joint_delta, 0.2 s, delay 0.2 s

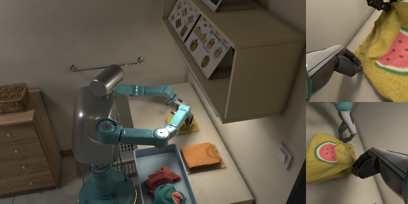R joints 96 18 -84 71 81 -55 4, 644 -16 86, 0 1 -100, 67 75 0, 0, tips 16 42 123, 22 57 125, 4 55 125. L joints 65 29 -48 87 39 -73 25, 649 169 24, 1 0 -100, -97 26 -1, 0, tips 17 -44 122, 22 -57 125, 4 -53 123. Torso joints 207. Base. Camera 180 -1426 1378, 13 79 -60, 98 -18 -3

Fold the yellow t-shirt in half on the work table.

Rt500511496i499492497m500497499 L522508511516544470466500t501489495i499510496m500499500
